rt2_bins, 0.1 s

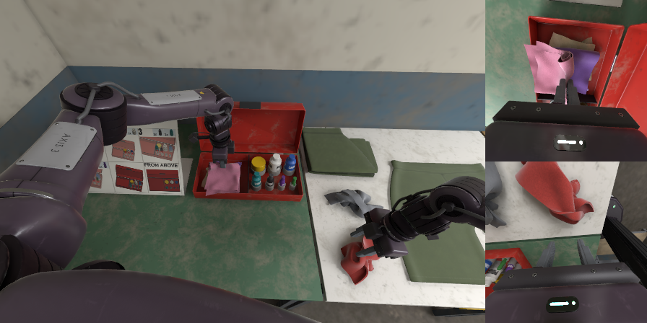R 407 -237 133, -7 24 -97, -96 -26 0, 44. L 574 237 117, -1 0 -100, 97 26 -1, 3. Base. Head 17 52. Camera 129 21 756, 59 18 -79, 30 -96 0

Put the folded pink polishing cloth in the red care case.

0 128 128 128 128 128 128 154 131 129 126 128 128 128 255 128 128 128 128 128
